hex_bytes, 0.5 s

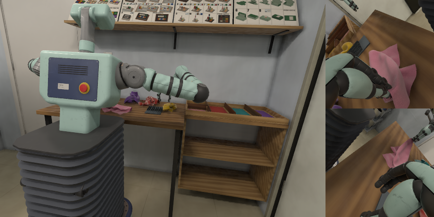R 24 224 1022, 1 100 0, -99 1 15, 44, tips 13 11 105, 18 67 105, 3 68 105. L -453 244 1164, 0 100 0, -99 0 15, 0, tips 12 -36 105, 19 -39 105, 4 -40 105. Base. Camera 1158, 2 27 96, 100 -6 0

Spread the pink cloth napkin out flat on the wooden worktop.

8018047FE8008008007488008008008008008008008008007F19D9817800800800FFF800800800800800800800800800800800800
